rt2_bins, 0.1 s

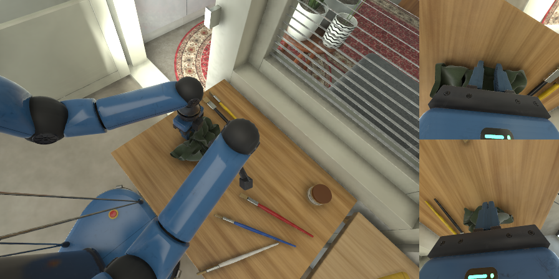R 486 -89 89, 0 14 -99, -100 1 0, 1. L 509 71 17, 0 0 -100, 97 24 0, 26. Base. Camera 293 -200 679, 35 27 -90, 76 -65 9

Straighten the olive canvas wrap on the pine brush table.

0 128 128 128 128 128 128 243 128 128 127 128 128 128 184 128 128 128
